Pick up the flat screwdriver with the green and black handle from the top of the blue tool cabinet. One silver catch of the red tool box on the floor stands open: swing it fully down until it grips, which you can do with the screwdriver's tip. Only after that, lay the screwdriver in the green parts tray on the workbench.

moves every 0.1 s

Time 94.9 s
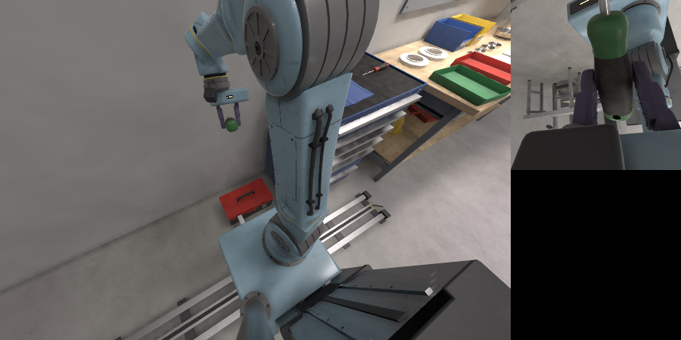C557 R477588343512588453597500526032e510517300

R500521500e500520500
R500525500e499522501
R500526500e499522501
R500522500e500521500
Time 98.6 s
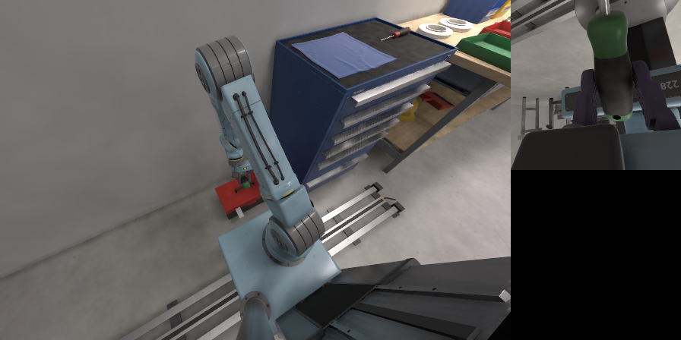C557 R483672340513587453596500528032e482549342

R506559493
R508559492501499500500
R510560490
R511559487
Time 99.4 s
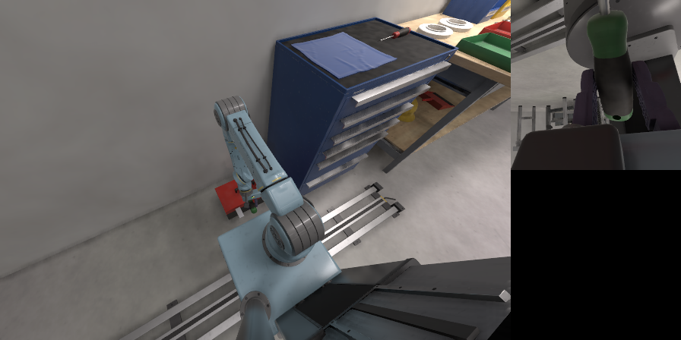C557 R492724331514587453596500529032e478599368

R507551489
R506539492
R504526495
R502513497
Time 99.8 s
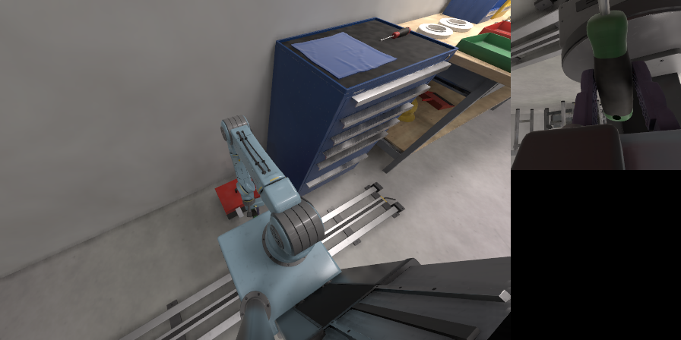C557 R494742327514587453596500529032e480618371

hold
hold
hold
R495509495497497498500
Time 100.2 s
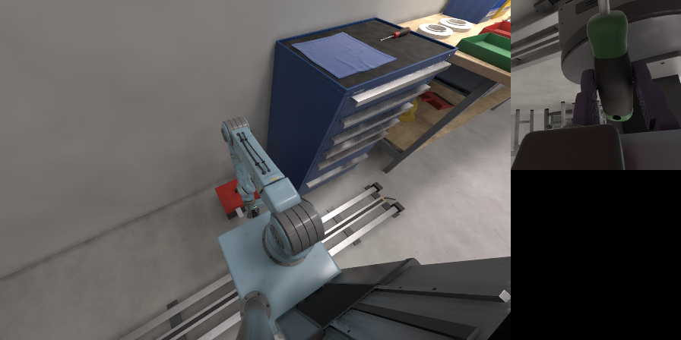C557 R494743326515587453595500530032e480619371

R489519489493493497500
R485526485490491496500
R483529484489490495500e461538468
R484529486490491495500e467539468
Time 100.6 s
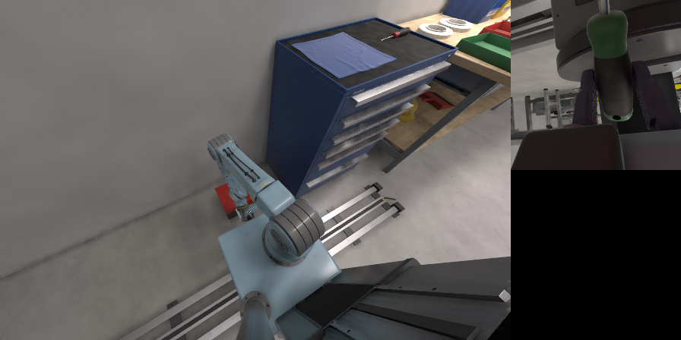C557 R488755320527578443591499542032e465632361

R487528489491492496500e477537472
R491527494494495498500
R495525499
R498523500502500501500
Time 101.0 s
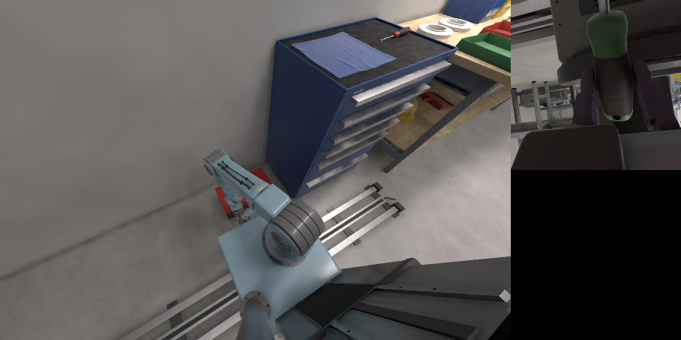C557 R484766318533573440588500548032e460646352

R500521499504500502500
R500520499505500503500
R500520499506500504500
R499519500506500504500
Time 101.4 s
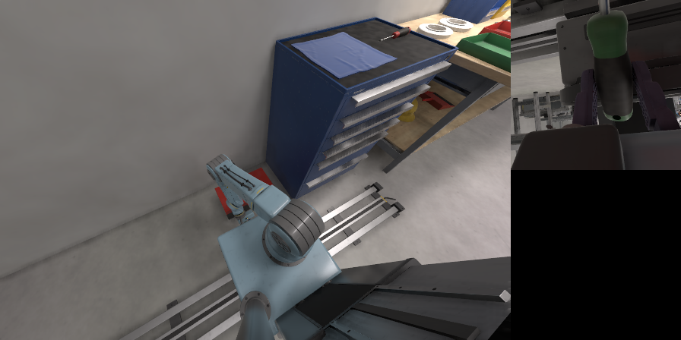C557 R484775317529579446588500548032e461653350

R498518502506500503500
R498516503506500503500
R498513504506500503500
R498511505505500502500
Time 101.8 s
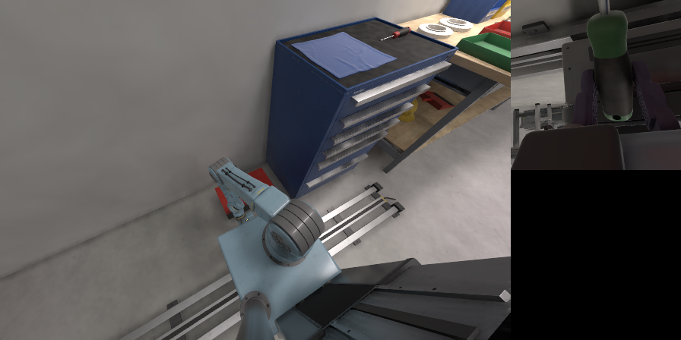C557 R483781319526584453588500548032e463657349

R498509505504500502500
R499508505503500502500
R499507504503500502500
R499504502
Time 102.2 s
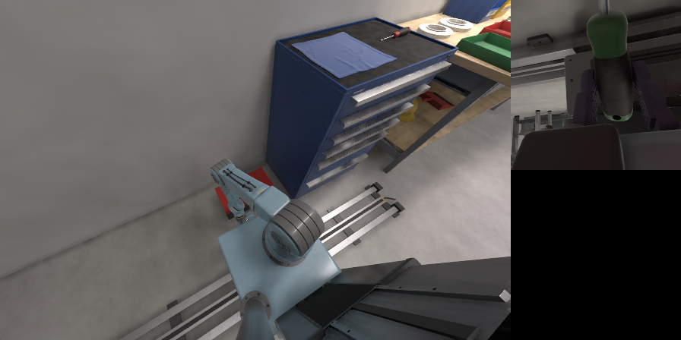C557 R483785320523587456588500548032e464659349

hold
hold
R503487494
R505472490501500500500
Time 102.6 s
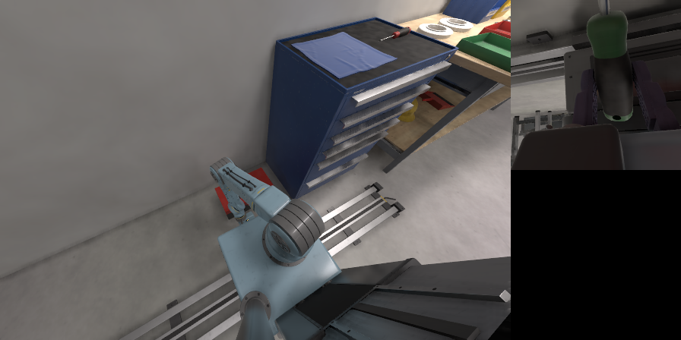C557 R484781319523587457588500548032e464657350

R504461495
R502453503501500501500
R499445512503500502500
R495440519504500502500
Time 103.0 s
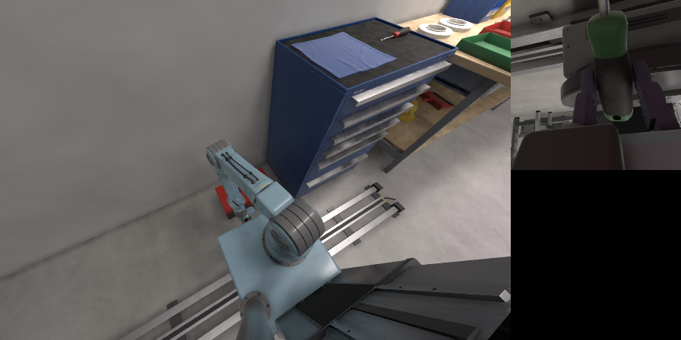C557 R484759321521589460588500548032e463638357

R494437524504500502500
R495434528504499502500
R496435527504500502500
R496434525505500503500
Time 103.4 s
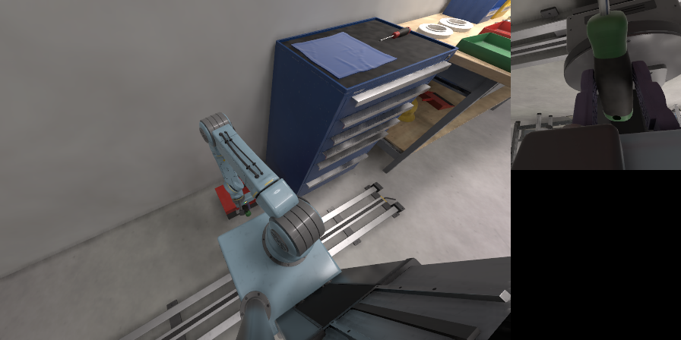C557 R482731333518592466588500548032e464607361

R496432523505500503500
R496430521504500502500
R497430520504500502500
R497427519504500502500
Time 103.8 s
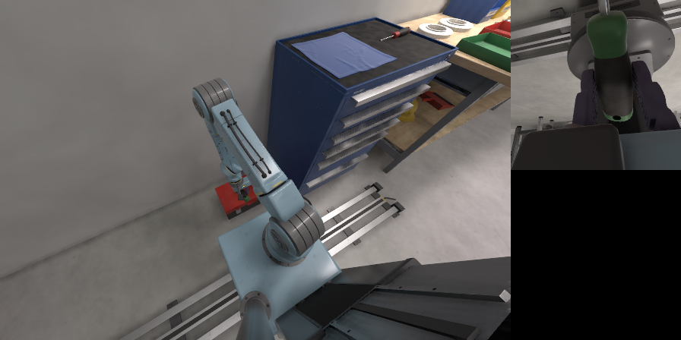C557 R480700342514595473588500548032e470574354

R498429514504500502500
R499432509503500502500e517437457
R501432507503500502500e520441453
R501434507503500502500e525447452
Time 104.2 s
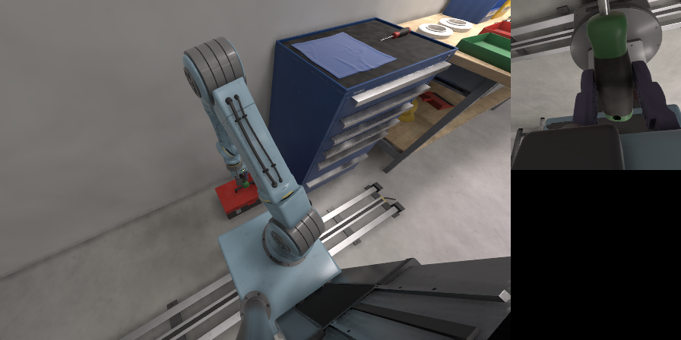C557 R480674345512597478588500548032e479546336

R502432505504501502500e530451449
R502430501504501501500e535455446
R502430500503500501500e539462448
R502429502503500502500
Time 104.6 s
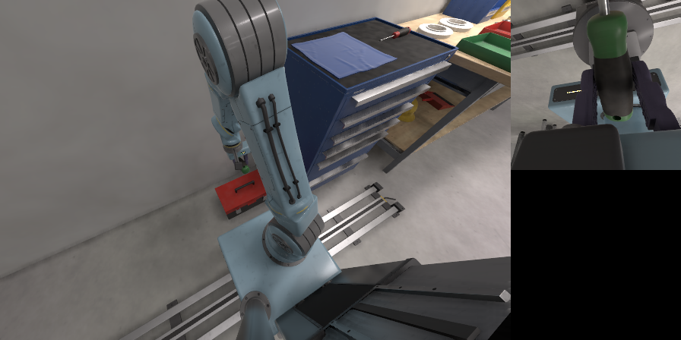C557 R481640346508598484588500547032e494526313

R501428503503501502500
R501430504503501502500
R502429505503500501500
R506429505504500501500
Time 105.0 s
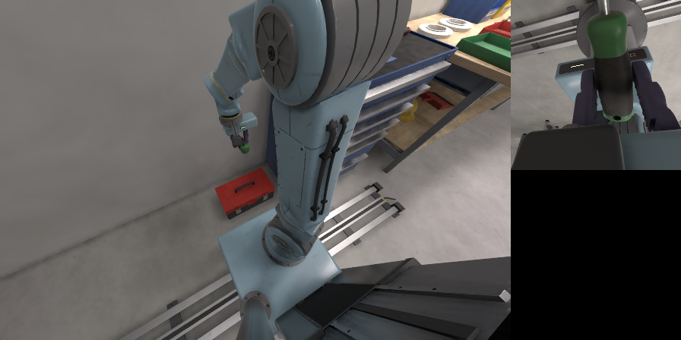C557 R483609348505599489589500546032e513517295

R513431505504501502500
R523436504503501502500
R535442506503501501500
R545450508502501501500
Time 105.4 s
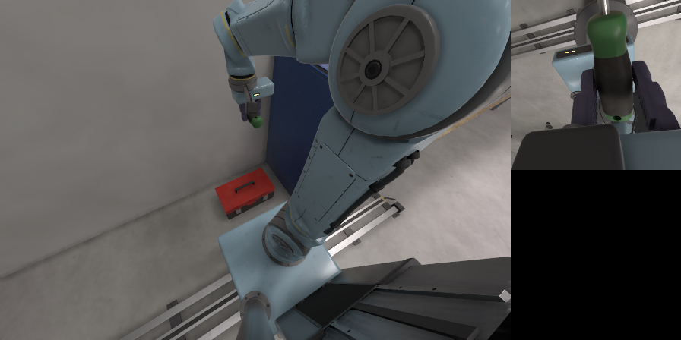C557 R495583350503600495590500544032e528515282

R557459510502502501500
R564469511
R569480511501501500500
R570488510501502500500
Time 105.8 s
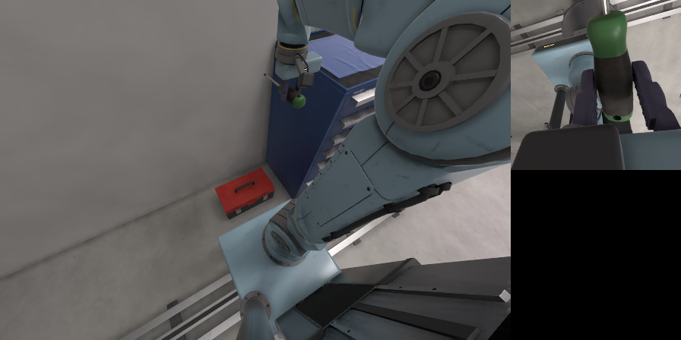C557 R523572354501600496591501542032e536515276

R569493510501502500500
R568495511
R569496511501501499500
R571495510501502499500
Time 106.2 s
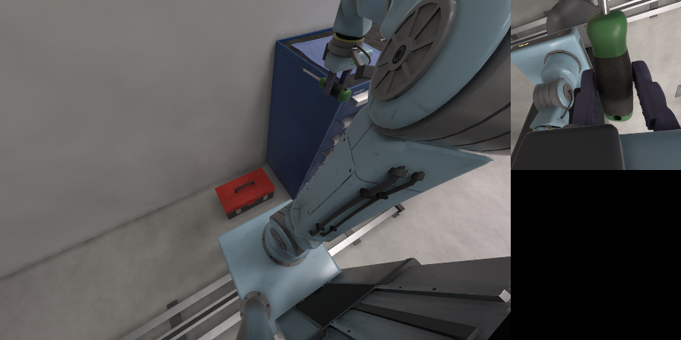C557 R552570358500600497591501541032e535515278

R572496510
R569497509501502499500
R561497508e482506554
R554497508501501500500
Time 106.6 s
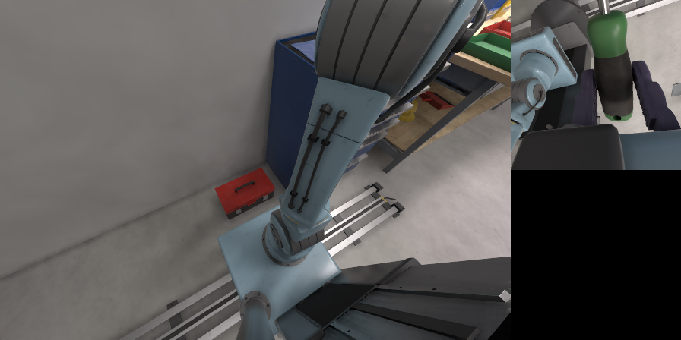C557 R580569361500600498592501539032e527516297

R550497509
R553496506500501499500
R552494505501502499500
R553494506
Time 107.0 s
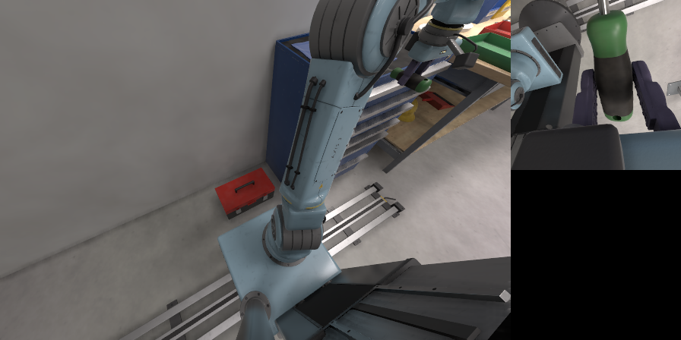C557 R602567364500600499593500537032e532522318

R554496507501501500500e538523538
R554497508e544527536
R544497506500501500500e542522522
R533496503
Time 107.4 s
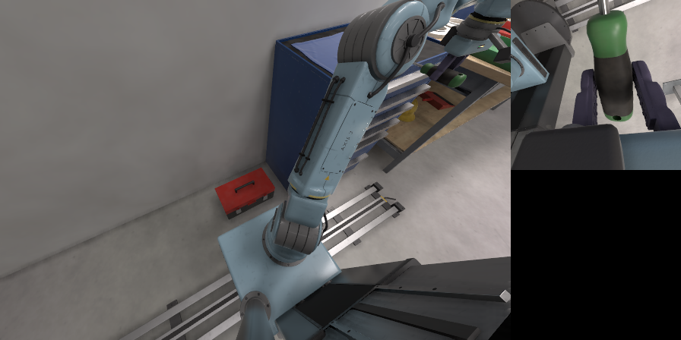C557 R623565367500600499593501536032e550532332

R518497501
R506500501
hold
hold
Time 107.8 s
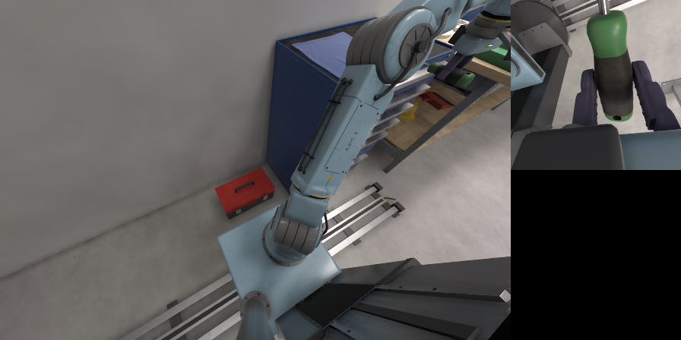C557 R626565367500600499593500536032e555535333

B500498500
B500495500
B500489500
B500483500
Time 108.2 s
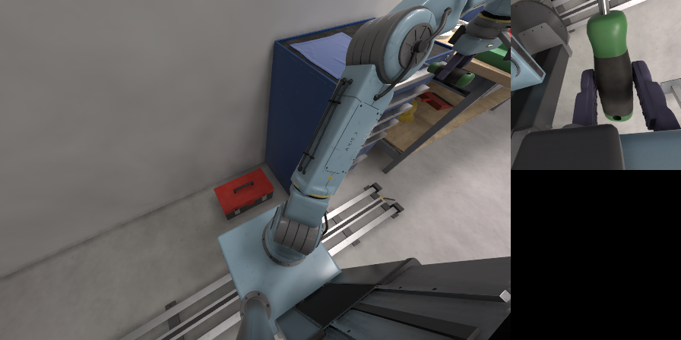C557 R626565367500600499593500536032e554535333

B500478500
B500472500
B500467500
B501462500
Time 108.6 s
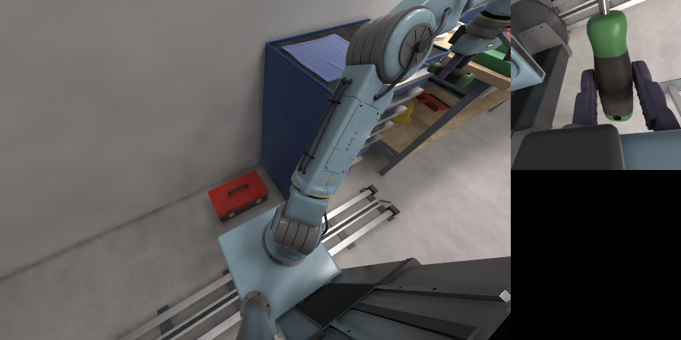C557 R626565367500600499593500536032e553535332

B501457500
B500453500
B500449499
B501445499
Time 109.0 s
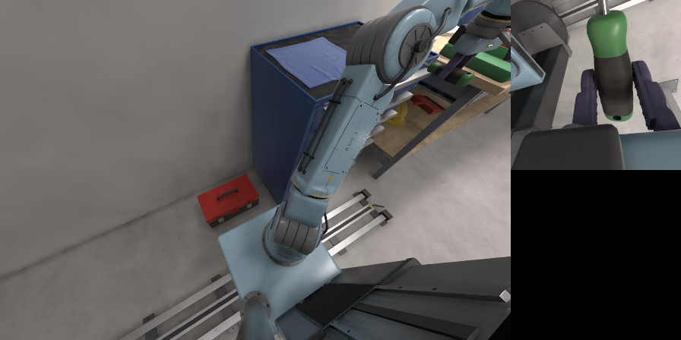C557 R626565367500600499593500536032e552535331

B501441500
B500439500
B501437500
B501434500
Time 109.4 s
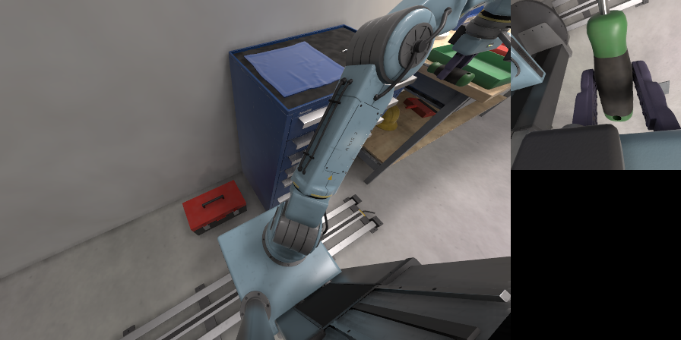C557 R626565367500600499593500536032e552535331

B500431500
B501429500
B501430500
R499499500 B501430500
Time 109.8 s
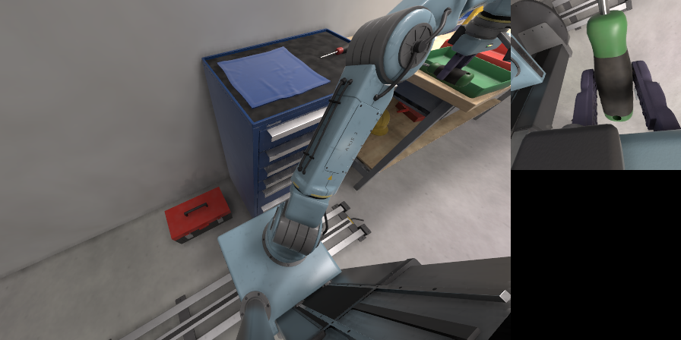C557 R626565367500600499593500536032e552535331

B501428499
B501428499
B501429500
B500432500
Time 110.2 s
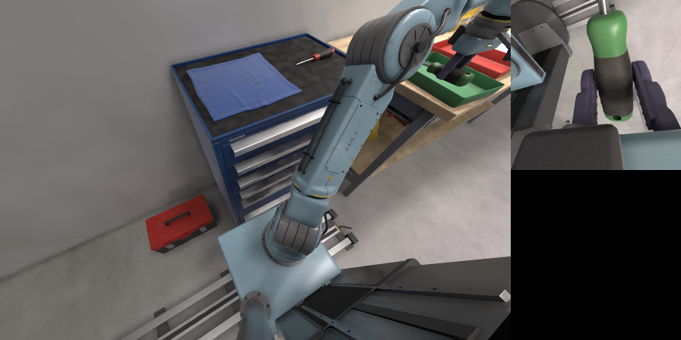C557 R626565367500600499593500536032e552535331

B501433500
B502435500
B501438500
B500440499
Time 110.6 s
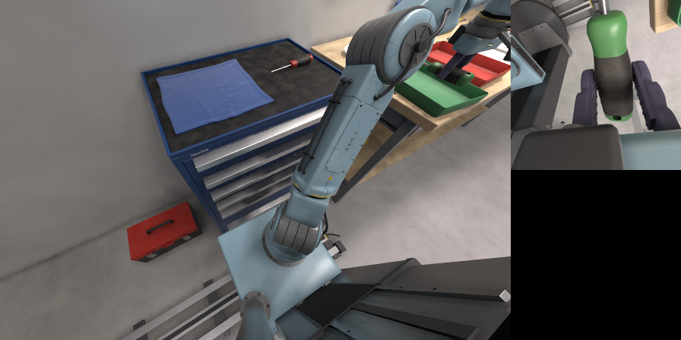C557 R626565367500600499593500536032e552535331

B500444499
B501448500
B501452500
B501456500
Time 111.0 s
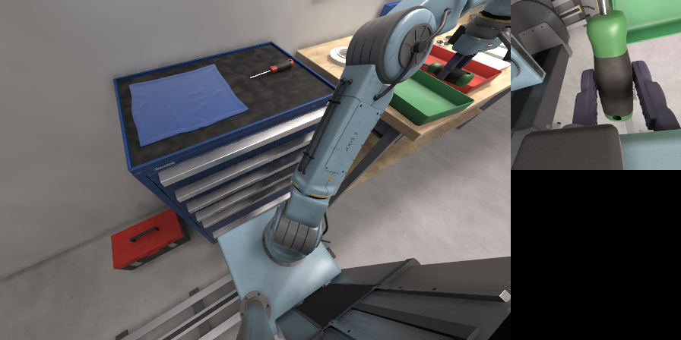C557 R626565367500600499593500536032e553535332

B501460500
B500465500
B500470500
B501476500
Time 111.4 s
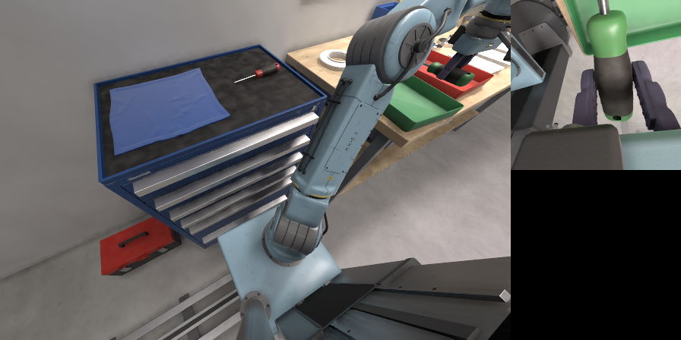C557 R626565367500600499593500536032e554535332

B500481500
B500487500
B501493500
hold
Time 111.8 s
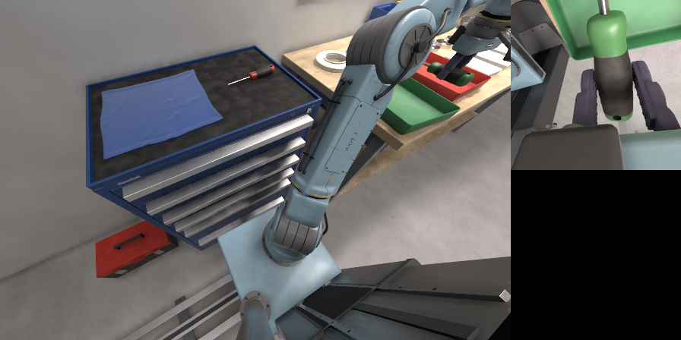C557 R626565367500600499593500536032e555535333

hold
hold
hold
hold
R501508507501500500500
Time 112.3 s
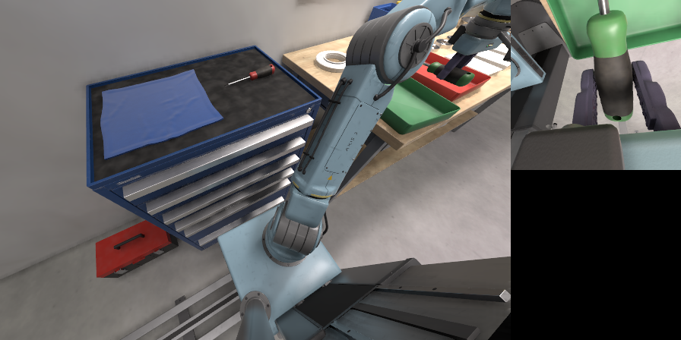C557 R626565367500600499593500536032e555535333

R503518514503499501500
R503528522504499502500
R504531525505499502500
R505533528505499502500
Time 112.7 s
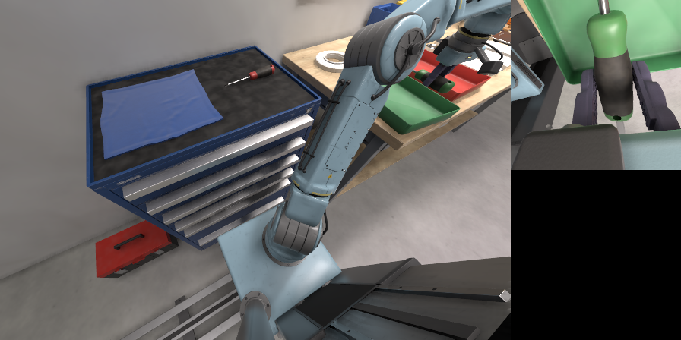C557 R628575376498600504593501537032e557538337

R506535527505499501500
R504535521504500501500e502514516
R502536515503500501500e499512515
R501535507e497508511
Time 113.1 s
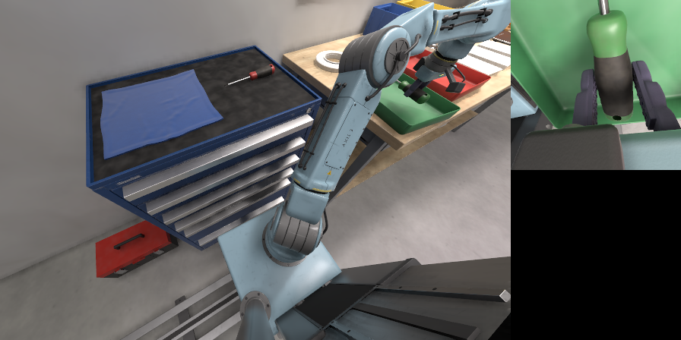C557 R629591385495599510593501538032e558545344

R501533501e496506508
R501525499
R501515500
R500509500
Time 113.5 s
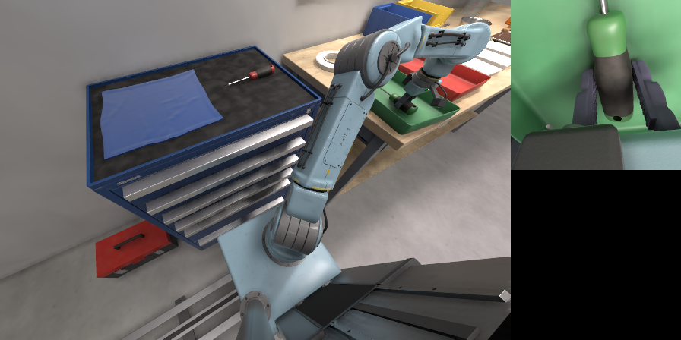C557 R630601386496599510593500538032e557546347

R500512500
hold
hold
R501501501500500500500
